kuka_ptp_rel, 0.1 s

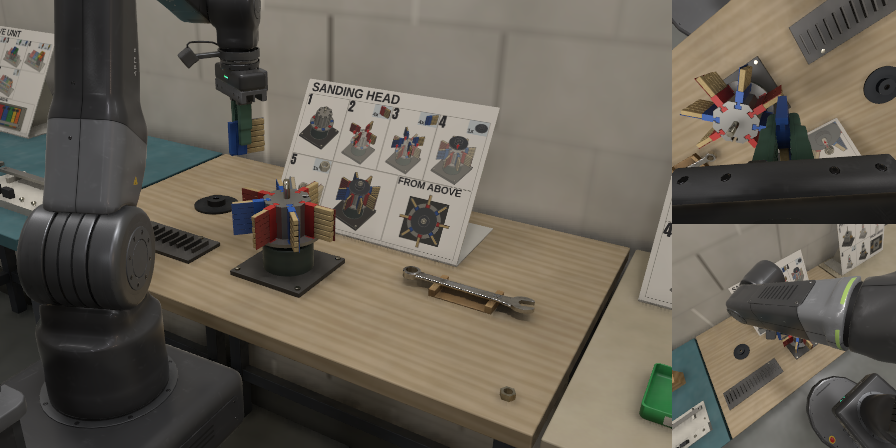R joints -22 27 85 0 67 52, 518 120 234, 0 1 -100, 50 87 1, 11. Torso joints 477. Base. Camera -416 -582 603, 79 44 -42, 49 -87 1

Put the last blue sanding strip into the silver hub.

PTP_REL {A1 2.69, A2 0.16, A3 -0.32, A4 0.05, A5 0.37, A6 0.21}
GRIP(0.0)
